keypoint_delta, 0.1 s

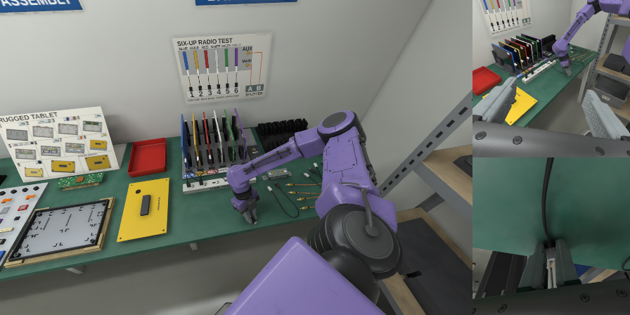R 59 717 345, 25 93 -28, 74 0 68, 16. L -384 347 21, 62 29 73, 72 18 -67, 94. Base. Head -42 47. Camera 1534, 0 73 68, 100 0 0

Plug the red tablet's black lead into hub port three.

R498476500506504520483504498 B500500500
